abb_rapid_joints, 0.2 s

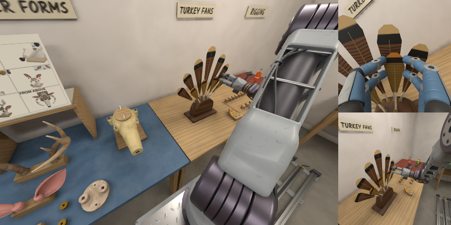R joints 70 46 100 105 78 -23, 718 -544 266, 100 0 -2, -1 -84 -55, 34, tips 18 -25 146, 18 25 146, -18 25 147, -18 -25 146. Torso joints 430. Base. Camera 276 147 590, 65 -38 -65, -51 -86 0
MoveAbsJ [70.4,45.5,99.6,105.4,78.0,-23.4], vmax, fine, tool0;
g_MoveTo 33.9;
Set_thumb [18.0,-24.9,146.3];
Set_index [18.4,24.9,146.2];
Set_middle [-18.4,25.1,146.7];
Set_ring [-18.4,-25.1,146.1];
Set_torso [430.0];
Set_base [0.0,0.0,0.0];

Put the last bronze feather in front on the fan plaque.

MoveAbsJ [70.4,45.5,99.7,105.4,78.0,-23.4], vmax, fine, tool0;
g_MoveTo 19.3;
Set_thumb [17.8,-18.0,144.4];
Set_index [19.4,15.9,143.5];
Set_middle [-17.4,15.8,144.4];
Set_ring [-17.4,-15.5,143.4];
Set_base [0.0,0.1,0.0];
